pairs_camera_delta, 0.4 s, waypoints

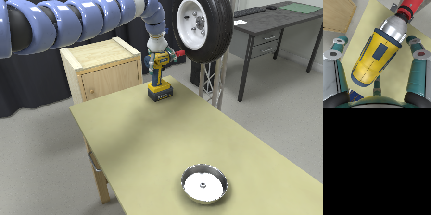R -12 -224 1215, 6 58 81, 55 65 -52, 142, tips 0 -79 147, 68 39 147, -68 39 147. Camera 716, -2 -82 -57

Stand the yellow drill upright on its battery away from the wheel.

position x=+2 y=+3 z=-2 grip=-32 thumb thumb_x=+0 thumb_y=+15 thumb_z=+0 index index_x=-16 index_y=-9 index_z=+0 middle middle_x=+12 middle_y=-7 middle_z=+0
